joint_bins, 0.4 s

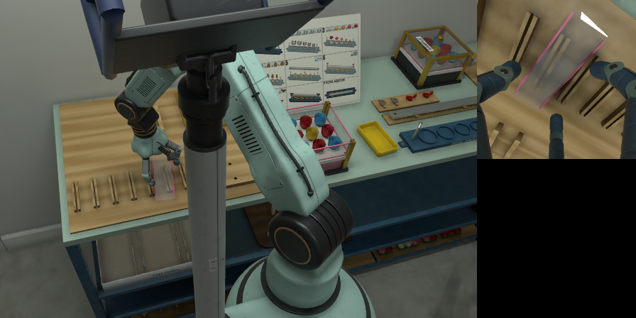R joints -29 35 105 -17 39 -46, 410 210 73, 0 -14 -99, 2 99 -14, 85, tips 0 -52 147, 43 25 148, -43 25 147. Torso joints 272. Base. Camera -389 317 1030, 60 -26 -75, -32 -94 7

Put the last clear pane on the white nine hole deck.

128 134 128 125 122 131 237 128 120 128 134 132 128 121 131 128 128 128 128 128
